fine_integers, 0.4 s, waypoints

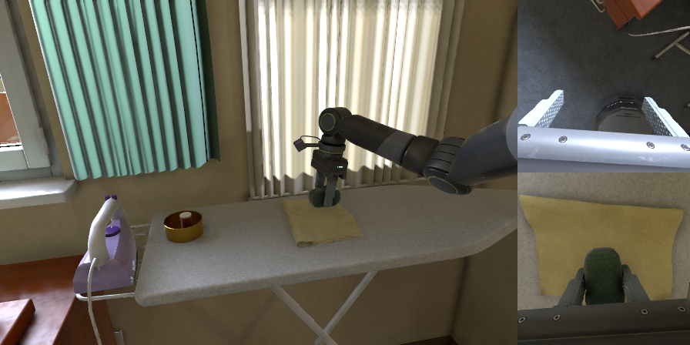R 546 -539 938, 8 12 -99, 78 -62 -1, 46. L 640 234 896, 0 0 -100, 0 -100 0, 110. Camera 193 231 1342, 55 -75 -36, -82 -57 -5
54555,-53891,93821,-27634,-13283,-1956,4592,64050,23404,89572,-31389,2,26,11000

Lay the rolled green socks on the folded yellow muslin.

56081,-53358,90517,-27687,-13317,-1869,4279,64131,23427,89540,-31405,2,16,11000
